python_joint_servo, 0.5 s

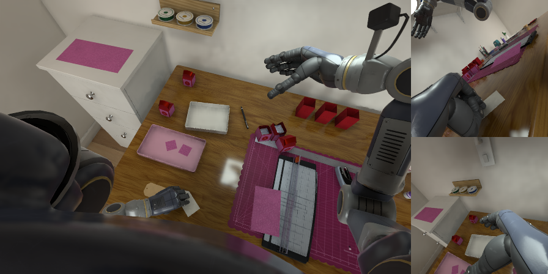R joints 26 45 -31 112 64 -91 56, 449 -21 1158, -22 78 -58, 98 19 -11, 96, tips 15 -12 123, 21 106 124, 4 106 125, -13 107 122, -28 104 102. L joints -5 -51 17 90 111 -65 -136, 162 121 760, 36 -45 -82, -51 63 -58, 0, tips 21 -44 80, 17 -49 125, 6 -44 74, -10 -40 66, -22 -39 60. Torso joints 629. Camera 92 21 1471, 44 15 -89, 32 -95 0
right.servo_j([0.456, 0.785, -0.547, 1.950, 1.119, -1.585, 0.975])
right.gripper.move(0.096)
right.move_thumb(0.015, -0.012, 0.123)
right.move_index(0.021, 0.106, 0.124)
right.move_middle(0.004, 0.106, 0.125)
right.move_ring(-0.013, 0.107, 0.122)
right.move_little(-0.028, 0.104, 0.102)
left.servo_j([-0.082, -0.885, 0.294, 1.566, 1.931, -1.132, -2.366])
left.gripper.move(0.000)
left.move_thumb(0.021, -0.044, 0.080)
left.move_index(0.017, -0.049, 0.125)
left.move_middle(0.006, -0.044, 0.074)
left.move_ring(-0.010, -0.040, 0.066)
left.move_little(-0.022, -0.039, 0.060)
torso.move(0.629)

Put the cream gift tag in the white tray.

right.servo_j([0.457, 0.783, -0.548, 1.950, 1.119, -1.584, 0.974])
left.servo_j([-0.138, -0.960, 0.328, 1.484, 1.956, -1.291, -2.507])
left.move_index(0.017, -0.048, 0.125)
left.move_little(-0.023, -0.039, 0.060)
